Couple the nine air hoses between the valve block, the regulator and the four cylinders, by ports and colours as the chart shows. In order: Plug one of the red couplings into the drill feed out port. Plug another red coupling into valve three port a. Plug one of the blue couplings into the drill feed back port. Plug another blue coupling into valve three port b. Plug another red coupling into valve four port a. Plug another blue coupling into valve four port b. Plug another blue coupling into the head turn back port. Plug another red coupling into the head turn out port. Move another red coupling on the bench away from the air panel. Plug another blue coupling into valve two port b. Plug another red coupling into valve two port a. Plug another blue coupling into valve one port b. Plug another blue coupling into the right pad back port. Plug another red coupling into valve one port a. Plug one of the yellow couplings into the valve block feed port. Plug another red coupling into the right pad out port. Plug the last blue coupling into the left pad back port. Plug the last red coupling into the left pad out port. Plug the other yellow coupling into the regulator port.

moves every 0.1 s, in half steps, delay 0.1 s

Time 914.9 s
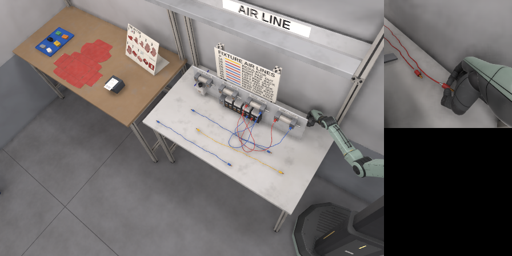C559 R633975519466594508524500597002t522539628i525567631m508554576r487552567e676913403

R505474495500498498500
R508460490499498496500
R510450486499496494500
R510438486499494492500t502506498
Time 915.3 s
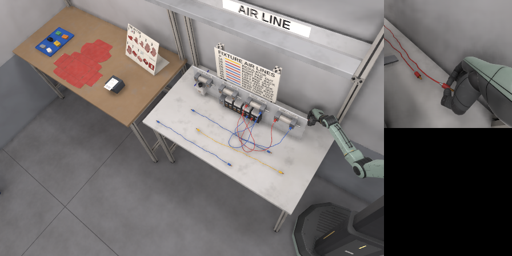C559 R635968518468595508523500597002t522539628i525567631m508554576r487552567e677914401

R510430488498494490500t502507497i501493496
R508426490498490486500t502509496i502492495
R507424493497486480500t502510496i502491495
R503422495496484478500t502511496i502490494
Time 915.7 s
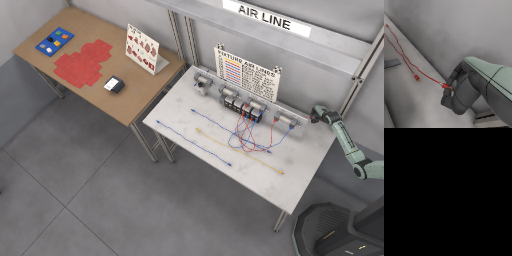C559 R637953515477597505516499599001t523540628i525567631m508554576r487552567e677913402

R501422494498482478500i501489493
R503422493498484478500
R501422496496484478500t502512495i502488493
R501422496496482476500
